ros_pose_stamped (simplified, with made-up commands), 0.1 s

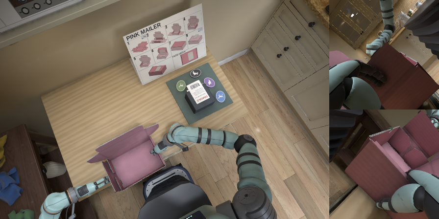R 342 -62 884, 0 8 -100, -4 100 8, 5, tips 13 44 103, 18 61 105, 4 61 105. L 318 234 974, 2 -46 -89, -5 89 -46, 62, tips 13 -2 105, 18 -76 106, 3 -77 105. Base. Camera 262 -54 1940, 24 -12 -96, -45 -89 0
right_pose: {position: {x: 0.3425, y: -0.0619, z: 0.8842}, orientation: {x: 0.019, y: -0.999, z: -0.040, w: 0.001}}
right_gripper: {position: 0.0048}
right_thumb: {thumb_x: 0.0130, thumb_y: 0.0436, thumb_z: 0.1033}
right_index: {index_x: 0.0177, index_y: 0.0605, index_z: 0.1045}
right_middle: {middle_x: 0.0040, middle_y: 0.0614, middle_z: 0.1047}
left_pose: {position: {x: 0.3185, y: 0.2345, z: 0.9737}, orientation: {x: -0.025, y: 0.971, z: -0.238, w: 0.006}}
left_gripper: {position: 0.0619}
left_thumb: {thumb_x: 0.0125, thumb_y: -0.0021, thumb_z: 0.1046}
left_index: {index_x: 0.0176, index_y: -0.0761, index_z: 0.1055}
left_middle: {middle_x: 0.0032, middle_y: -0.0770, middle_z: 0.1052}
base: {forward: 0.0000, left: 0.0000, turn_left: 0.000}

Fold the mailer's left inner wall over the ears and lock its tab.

right_pose: {position: {x: 0.3420, y: -0.0615, z: 0.8767}, orientation: {x: 0.020, y: -0.999, z: -0.036, w: 0.002}}
right_gripper: {position: 0.0000}
right_thumb: {thumb_x: 0.0149, thumb_y: 0.0559, thumb_z: 0.0979}
right_index: {index_x: 0.0176, index_y: 0.0543, index_z: 0.1034}
right_middle: {middle_x: 0.0040, middle_y: 0.0591, middle_z: 0.1043}
left_pose: {position: {x: 0.3215, y: 0.2285, z: 0.9752}, orientation: {x: -0.030, y: 0.972, z: -0.232, w: 0.005}}
left_gripper: {position: 0.0624}
left_thumb: {thumb_x: 0.0127, thumb_y: -0.0013, thumb_z: 0.1044}
left_index: {index_x: 0.0173, index_y: -0.0766, index_z: 0.1055}
left_middle: {middle_x: 0.0028, middle_y: -0.0772, middle_z: 0.1052}
